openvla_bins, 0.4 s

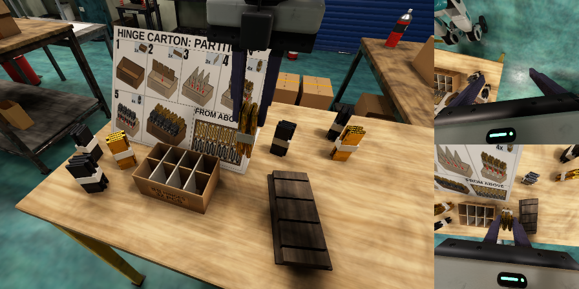R 56 -51 344, 1 71 71, 94 23 -24, 32. L -477 -30 254, 0 71 71, -100 4 -4, 128. Base. Head -3 45. Camera 414, 0 -71 -71

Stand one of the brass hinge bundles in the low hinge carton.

82 132 132 128 128 128 0 128 128 128 128 128 128 255 128 128 128 128 128
